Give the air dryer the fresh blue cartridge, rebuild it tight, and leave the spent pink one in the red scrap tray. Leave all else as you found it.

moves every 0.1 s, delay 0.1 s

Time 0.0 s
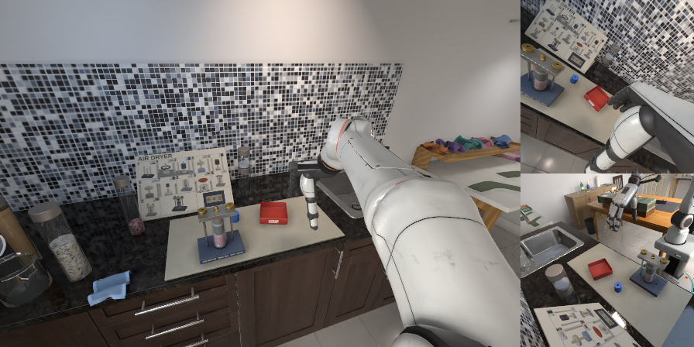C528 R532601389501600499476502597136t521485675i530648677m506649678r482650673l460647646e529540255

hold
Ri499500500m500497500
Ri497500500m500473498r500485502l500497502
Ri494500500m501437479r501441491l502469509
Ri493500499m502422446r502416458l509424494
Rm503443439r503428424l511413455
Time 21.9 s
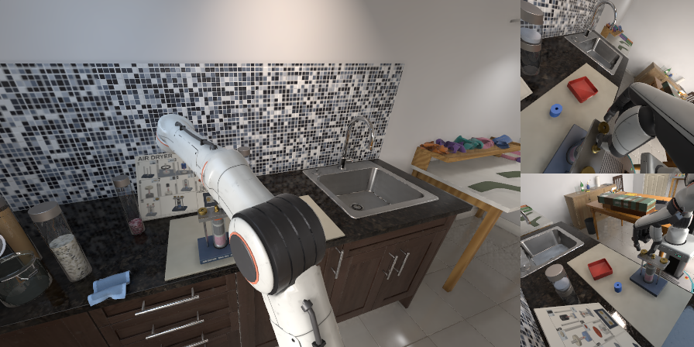C528 R474606401498600498595503532017t521539676i522595678m509561605r486557594l470556584e505552302

R501500498t500497501
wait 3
Rt500502500i500496500
Rt500505500i500494500
Ri500494500
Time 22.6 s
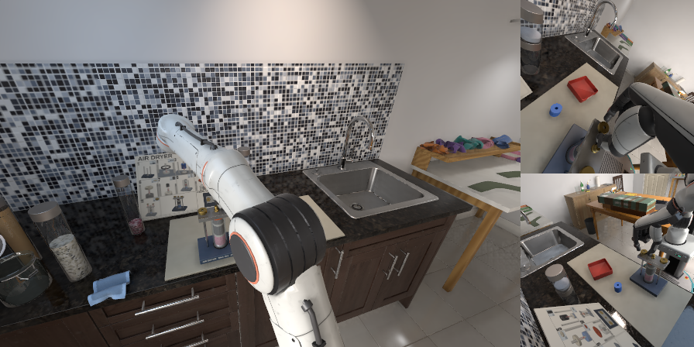C528 R474607401498600498595503532016t522540677i522593679m509561605r486557594l470556584e505552302

Rt500505500i500493500
Rt500501499i500496499
Rt500505498i501492497m500500499r500500498l500500499
Rt501510497i502488496m500500496r500500496l501500496
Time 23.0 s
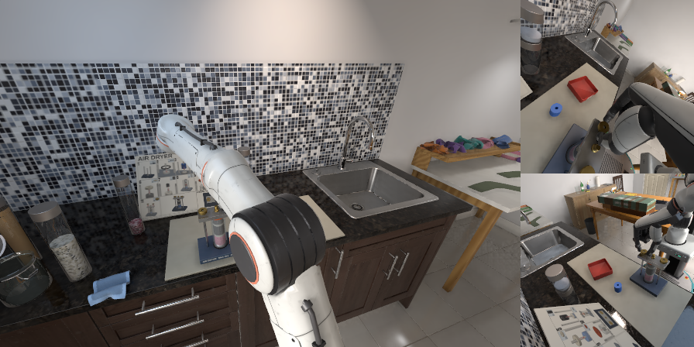C528 R474607401498600498595503532012t522542677i522590679m509561605r486557594l470556584e505552302

Rt501513497i502486496r500500496
R501498499m500500495r500500496l501501496
Rm500500495r500500496l501501497
Rr500501496l501501497
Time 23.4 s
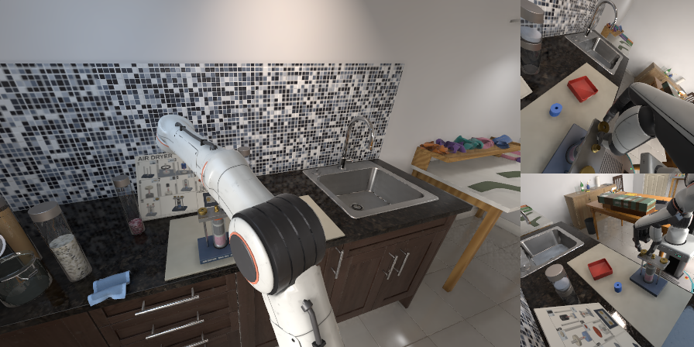C528 R474607401498600498595503532010t521543676i522589678m509562600r486557589l470557580e505552302

Rm500500496r500501496l500501497
Rm500500496r500501496l500501497
hold
Rm500500496r500501496l500501497
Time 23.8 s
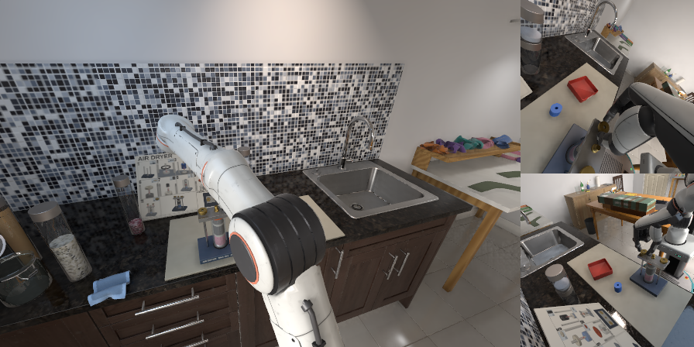C528 R474607401498600498595503532011t521543676i522589678m510562594r486558584l470558575e505552302

Rm500500496l500501497
hold
Rm500501498r500502498l500501499
Rm500502498
hold
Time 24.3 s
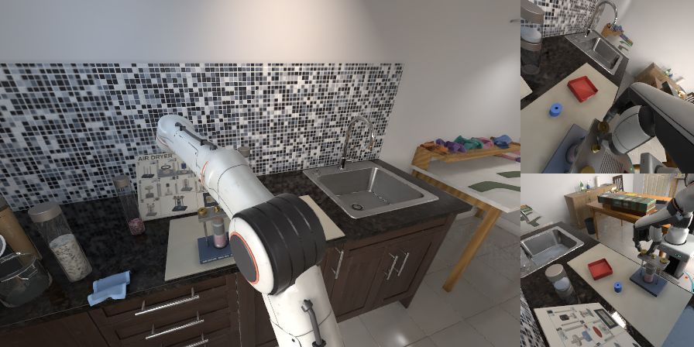C528 R474607401498600498595503532011t521543676i522589678m510562590r486559580l469560572e505552302

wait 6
R501498499500499500500
R501498499500493500500
R501499499500487500500
R502498499500485500500
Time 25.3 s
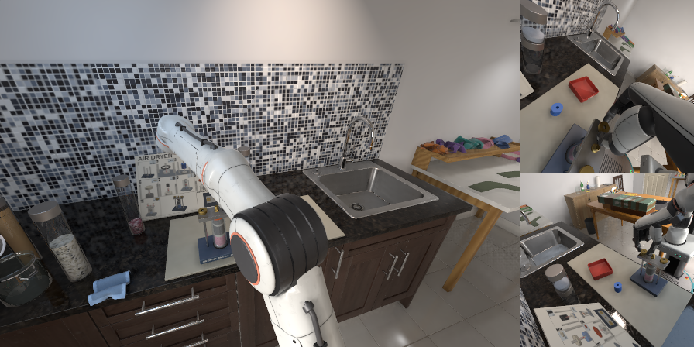C528 R474607401498600497593502537011t522544676i522589678m510564589r486560580l469560572e506551301

R502498499501485500500
R502498499501485501500
R502498499501485501500
R501498499501485501500
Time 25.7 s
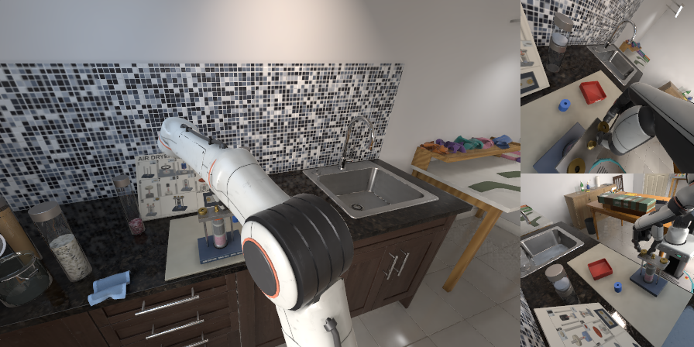C528 R474607401499600497582503557011t522543676i522589678m510564589r486560580l469560572e510547294

R501497499501484500500
R502497499501483500500
R502498499501483501500
R501497499501483501500
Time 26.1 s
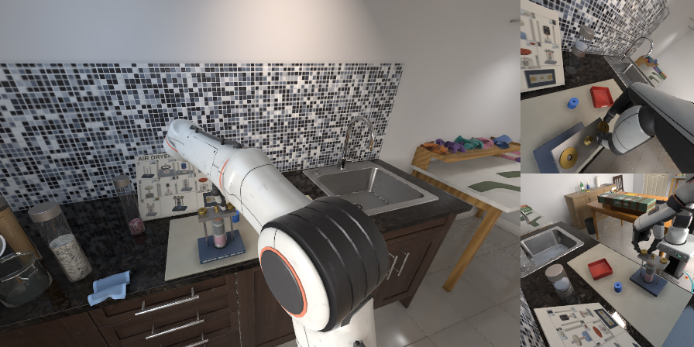C528 R474607401500600497563502578011t523543677i522589678m510564589r486560580l469560572e516543287

R501497499501483501500t499512497r499501499
R501498499501483501500
R502498499500482501500
R501498499500482501500
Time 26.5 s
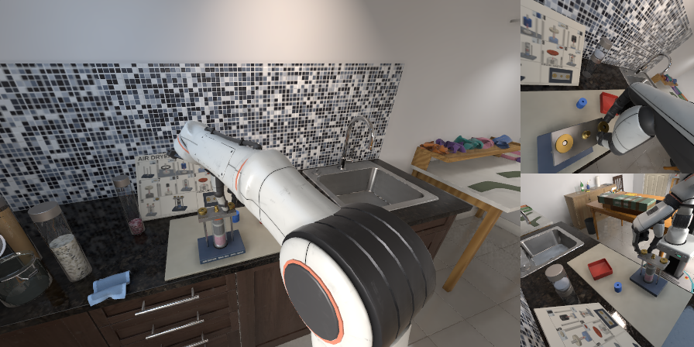C528 R474607401501600497543502590012t522543677i522589678m510564589r486561580l469560572e520542282

R501498499501482501500
R500498499501481501500
R499498499501480502500
R500498499500480502500t500512497i502486496
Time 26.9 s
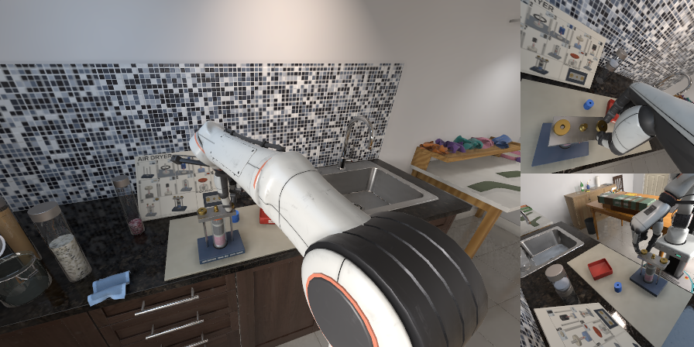C528 R475607401502600497513503599011t522545676i521589678m510564589r485561579l469560572e525540277

R500499499500502500500
R498500499
hold
Rt505510498i502487497
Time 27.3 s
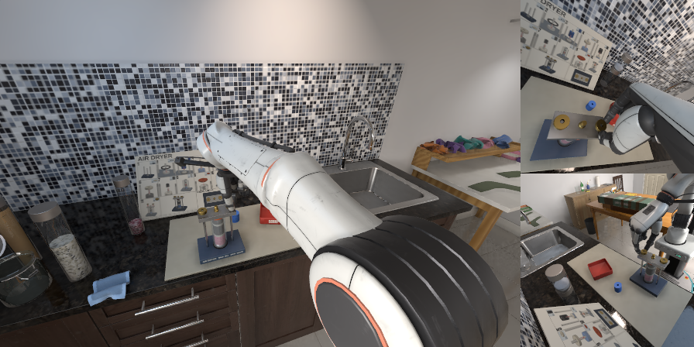C528 R475607401502600498511502599007t519547676i522587678m510564589r485561579l469560572e525540276

hold
R500499499500500500500t505508498i502490497
Rt502504499i501496499
Rt499500500i500501500
Rt499499500i499502500
Rt500498500i500502500
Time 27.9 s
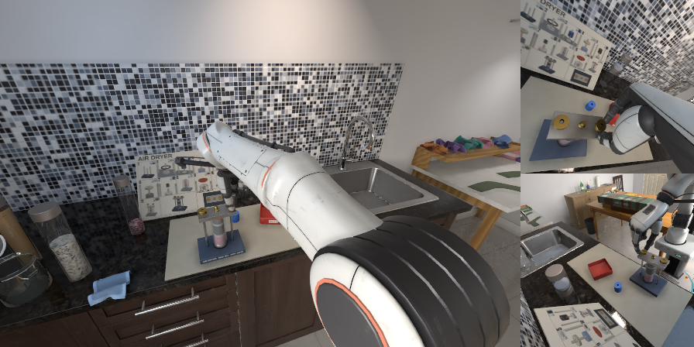C528 R476606401502600498510502599009t519546676i522589678m510564589r485561579l469560572e525540276

Rt501498500i500502500
Rt501495500i500504500m500500501r500500501l500500501
Rt501494500i499505499m500500503r501497504l500500504
Rt501495500m499498510r500497509l501497507
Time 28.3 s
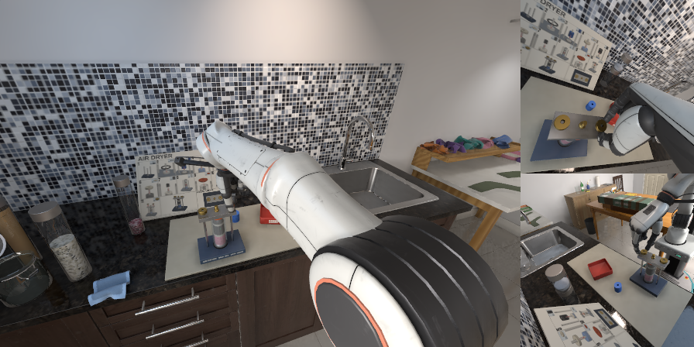C528 R475606401502600498510502599014t519542676i522592678m510564589r486561580l469560573e525540276

Rt502497500i500502500m499499507r500498506l501496508
Rm499499510l501497506
Rm500500507r500500503l500500502
Rm500500508l501500503
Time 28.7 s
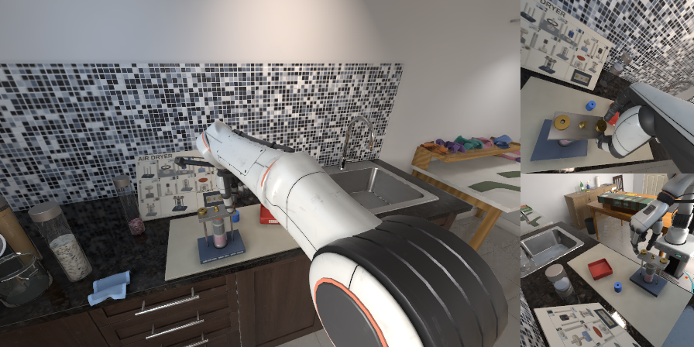C528 R475607401502600498510502599019t521538676i522596678m509562601r486558588l469556581e525540276

Rm500500503r500500503
Rm500500502r500500503
Rm500500501r500500503l500499502
Rr500500503
hold
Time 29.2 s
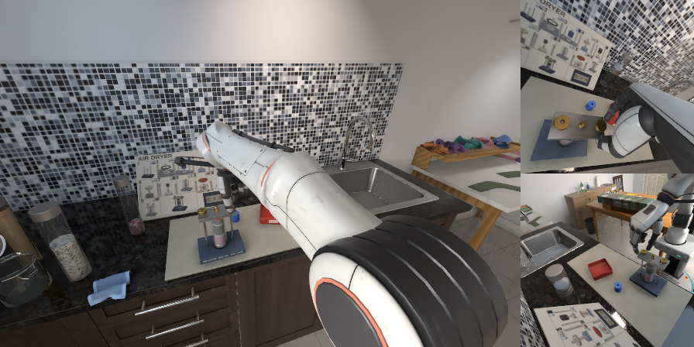C528 R475606401502600498511502599019t521538676i522595678m509561605r486557593l470555585e525540276

Rr500500501
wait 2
R501500500500503500500
R500500501500512500500
R499499501500518500500
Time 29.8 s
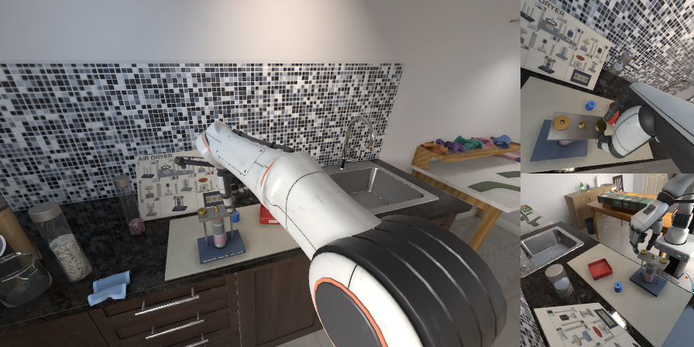C528 R476607401502600497515502599019t521538676i522595678m509561605r486557594l469555585e524541278

R499499501500520500500
R500500501500520499500
R500500501499518499500
R500500501499518499500
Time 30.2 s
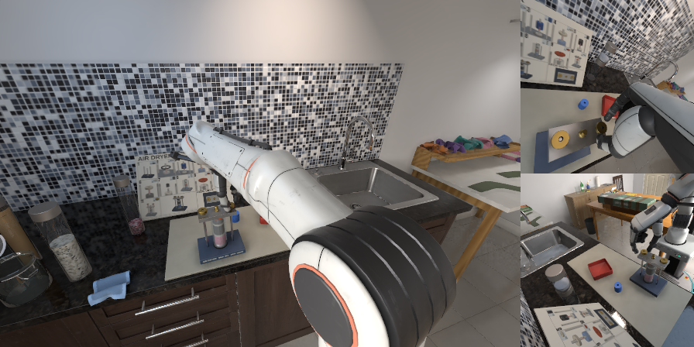C528 R475607402501600497544502590019t521538676i522595678m509561605r486557594l469555585e519542284

R500500501500518499500
R500500501500517499500
R501500501499516500500
R501500501499516500500
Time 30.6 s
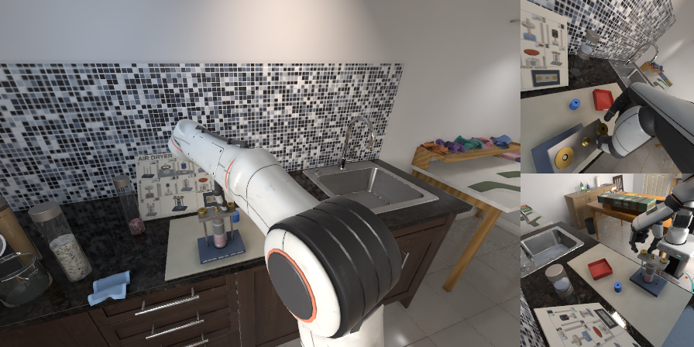C528 R475606403500600497564502577021t521536676i522595678m509561605r486557594l469555585e515544288

R500499500499516499500t502503501
R500499500499515499500t502504500
R501500500499515499500
R501501500499515500500
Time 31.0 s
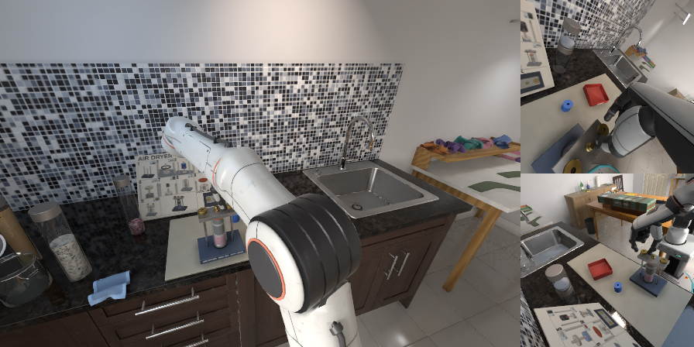C528 R475606403500600497580502559021t521536677i522595678m509561605r486557594l469555585e510547295

R501500500500515500500t502504500
R502498499500495500500
Rt502504500
Rt501503499
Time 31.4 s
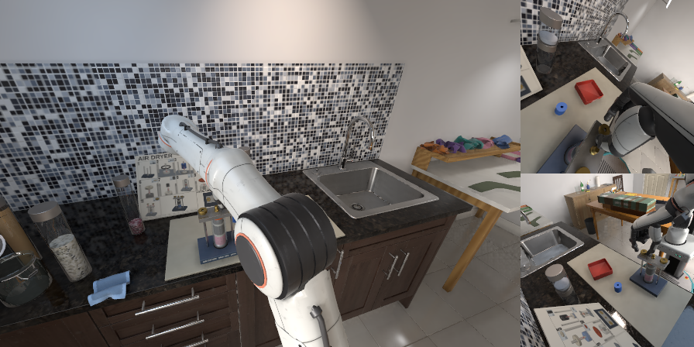C527 R475601402499600496585503553019t523538677i522595678m509561605r486557594l469555585e509543296

Rt499503499
hold
Rt499499499i500503500
R502499499500498500500t498493499i499509500
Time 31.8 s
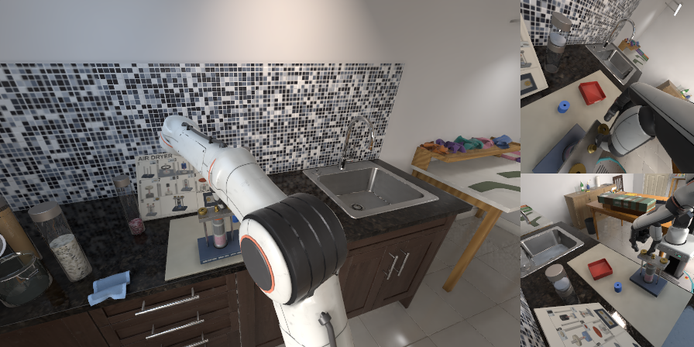C528 R475606403499600496585503553019t523538677i522595678m509561605r486557594l469555585e509548297

R502499499500496500500t498490499
R502499499500496500500t498490499
R501499499500496500500t500495500i500502500
R501499499500496500500
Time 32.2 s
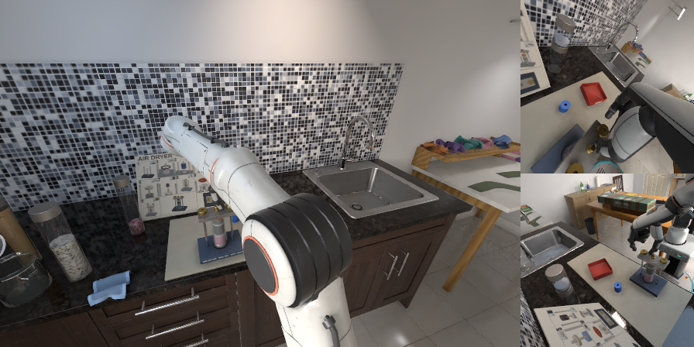C528 R475606403500600496581502558033t521528676i521604678m509562605r486557594l469555585e510547296

R501499499501496500500
R501499499501496500500t501500501
R501499498500496501500
R501499499500497501500t500501500
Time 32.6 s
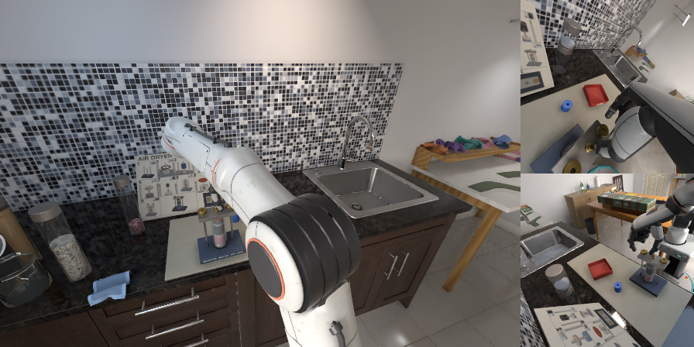C528 R475606403500600496578502563034t521527677i521604678m509562605r486557594l469555585e511547294

hold
hold
R501499499
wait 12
R501499499500503500500
